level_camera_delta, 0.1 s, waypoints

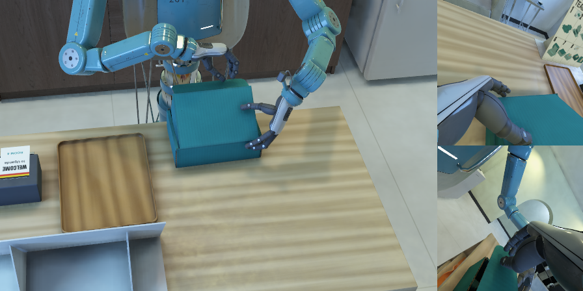R 83 1248 1446, 46 88 -13, 86 -41 29, 12, tips 15 34 125, 21 61 125, 4 61 126. L 144 1314 1309, -88 45 17, -16 -61 77, 94, tips 17 6 123, 21 -104 125, 4 -104 125. Base. Camera 2222, 4 73 68, 100 -5 0

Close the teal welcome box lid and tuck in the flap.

R499517497492499498501t500499500i500500500m500500500 L500502501498499500498t499499500i500500500m500500500 B500500500
